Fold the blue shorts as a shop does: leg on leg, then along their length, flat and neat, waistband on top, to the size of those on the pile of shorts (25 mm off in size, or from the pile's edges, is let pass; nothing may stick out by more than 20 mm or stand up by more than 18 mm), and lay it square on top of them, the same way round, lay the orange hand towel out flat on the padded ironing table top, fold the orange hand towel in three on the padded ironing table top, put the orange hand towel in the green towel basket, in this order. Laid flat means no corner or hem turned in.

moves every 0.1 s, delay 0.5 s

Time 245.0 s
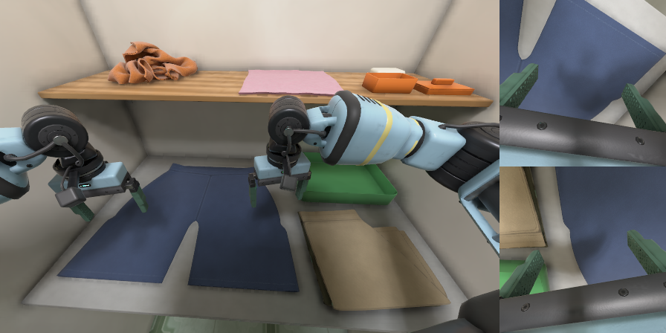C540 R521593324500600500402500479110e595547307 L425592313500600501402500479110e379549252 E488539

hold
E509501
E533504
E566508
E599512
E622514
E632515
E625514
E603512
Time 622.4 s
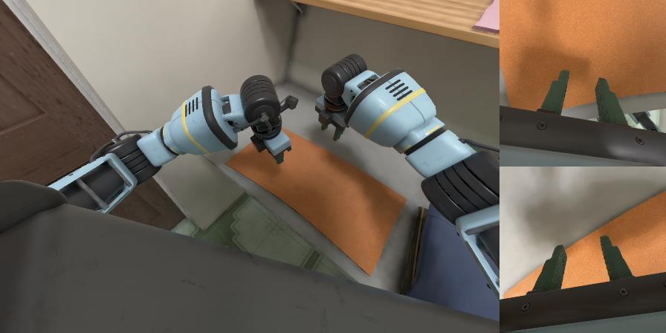C556 R570610356525596514550500413045e588564282 L522607330527595515550500413036e435582304 E514555

B504496533
B503497523
B502499512
hold
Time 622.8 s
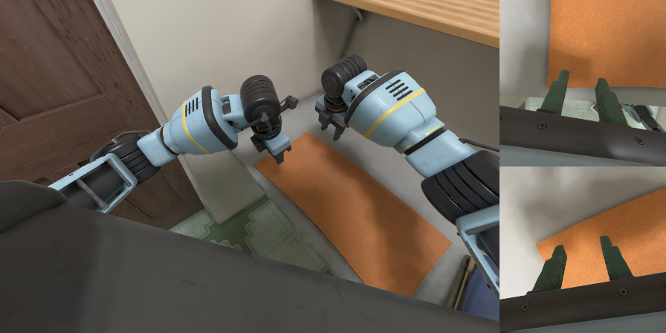C556 R570610356525596514550500413045e589564281 L522607330527595515550500413036e436582305 E514555

hold
hold
hold
hold
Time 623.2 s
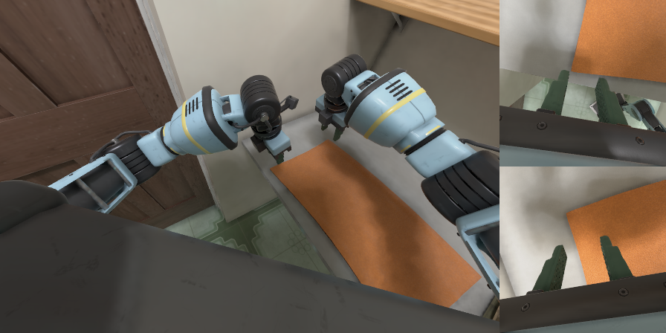C556 R570610356525596514550500413045e589564279 L522607330527595515550500413036e437582305 E514555

R503503501 L502503501
R507506503500500500497 L505507501
R510508504 L507510501
R510509504 L507510501
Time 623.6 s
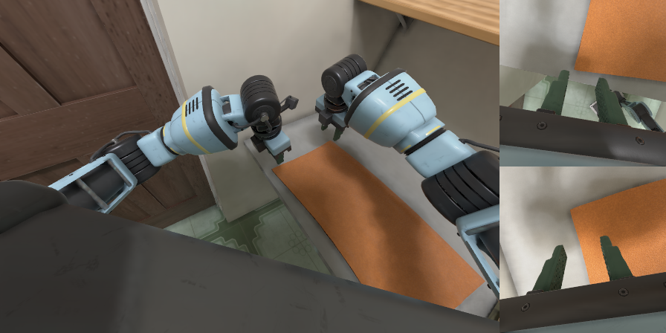C556 R570610356525596514550500413045e590564279 L522607330527595515550500413036e437583306 E514555

R509510504 L507511501
R510510504 L507512501
R509511504 L507513501
R509512503500501500496 L506513500
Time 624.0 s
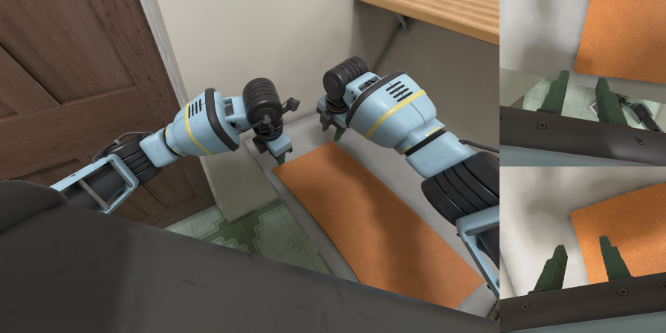C556 R573612357525596514550500413042e590564279 L524609331527595515550500413036e439583305 E514555

R507512502 L504513499
R506511502 L503512499500501500500
R505511502 L502511499
R504510501 L501510499
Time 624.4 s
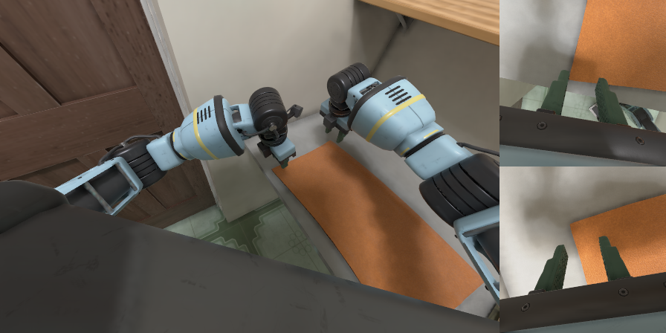C556 R577616359525596514550500413042e589565279 L527615331527595515550500413036e441585304 E514555

R503510500 L500510499
R503509500 L500509499
R502508500 L500508499
R501506500 L501506499
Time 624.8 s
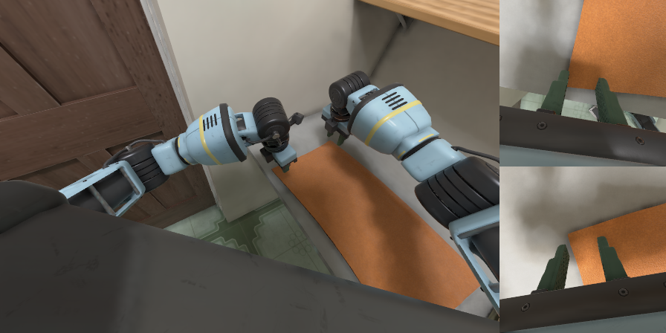C556 R580622360525596514549500413038e588567279 L529620331526595515549500413036e442587303 E514555

hold
hold
hold
R500501501 L500501500
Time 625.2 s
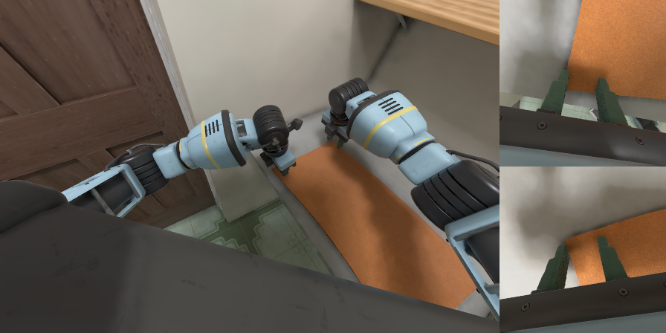C556 R581626360525596514549500413038e588569278 L529624330527595515549500413036e442589302 E514555

R500503500 L500503500
R500505500 L499505500
R500505500 L500505500
R500505500 L500505500
R500505500 L500505500
R500505500 L500504500
